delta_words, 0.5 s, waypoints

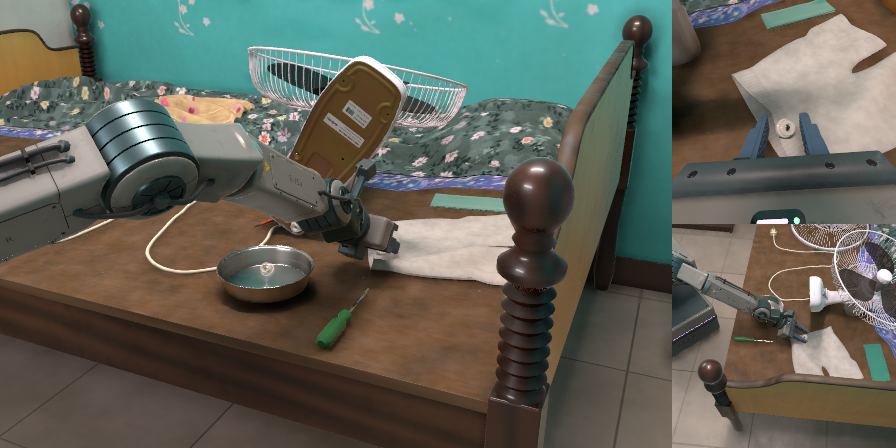R 67 501 1100, 42 59 69, 85 0 -52, 37. Camera 1007, -1 39 92, 100 2 0

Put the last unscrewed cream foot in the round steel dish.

R right 0 tipaway 0 close 9
